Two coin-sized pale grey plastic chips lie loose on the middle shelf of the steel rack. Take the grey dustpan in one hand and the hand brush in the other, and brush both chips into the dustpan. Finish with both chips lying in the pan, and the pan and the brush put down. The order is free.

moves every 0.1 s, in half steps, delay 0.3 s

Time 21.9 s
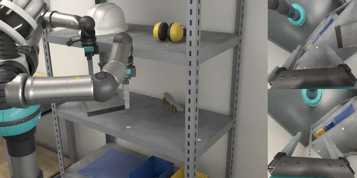C521 R488632549500600500487500599080e474590486 L448624607501600500487501599080e389563640

hold
R500504500 L500504500
R500512500e500512500 L500512500e500512500
R500524500e500524500 L500524500e500524500
R500534500e500534500 L500534500e500534500
R500542500e500540500 L500542500e500540500
R500552500e499548498 L500552500e501546502
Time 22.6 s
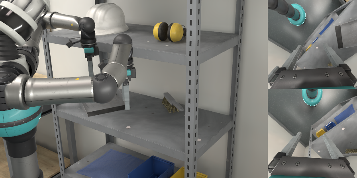C521 R488634549500600500487500599080e474591486 L448626607501600500487501599080e389564640

R500548500e500544500 L500548500e501544502
R500540500e500540500 L500540500e500540500
R500538500e500538500 L500538500e500540500
R500540500e500540500 L500540500e500540500
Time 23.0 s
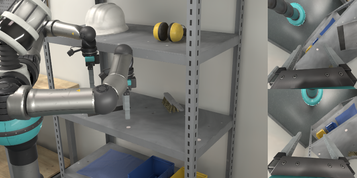C521 R488644549500600500487500599080e474600485 L448636607501600500487501599080e389573640

R500538500e500540500 L500538500e500540500
R500538500e500540500 L500538500e500540500
R500538500e500538500 L500538500e500538500
R500536500e500536500 L500536500e500536500
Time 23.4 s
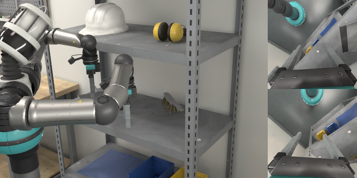C521 R488653549500600500487500599080e474609485 L448645607501600500487501599080e389582640

R500538500e500536500 L500536500e500536500
R500536500e500536500 L500536500e500536500
R500536500e500538500 L500538500e500538500
R500536500e500538500 L500536500e499538498
